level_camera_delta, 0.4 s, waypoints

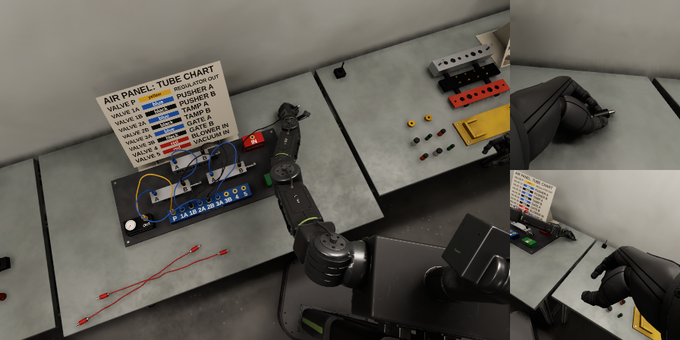R 645 840 347, -38 91 -17, -42 0 91, 15, tips 13 20 105, 13 58 105, 6 37 62, -8 34 55, -18 33 50. L 157 1209 720, 51 71 49, 67 3 -74, 4, tips 15 -26 105, 14 -48 106, 6 -38 53, -8 -35 48, -18 -34 44. Base. Camera 1220, -1 94 35, 100 1 0

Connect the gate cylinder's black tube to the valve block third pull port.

R499500500500500500499t500501500i500500500m500500500r500500500l500500500 L477419461490505511496t499483495i501516493m500500500r500500500l500499499 B500500500
